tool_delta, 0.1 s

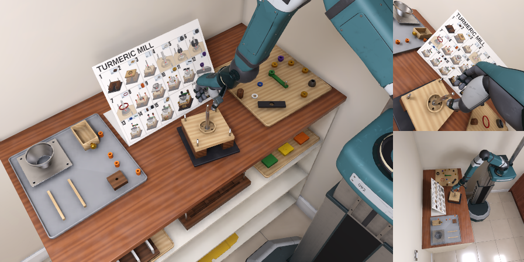R 26 835 773, 0 100 0, -69 -1 72, 36, tips 15 21 124, 21 73 125, 4 73 125. Base. Camera 1029, -1 78 62, 100 1 0

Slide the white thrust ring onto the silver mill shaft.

R500500485500500500501t500500500i500500500m500500500 B500500500
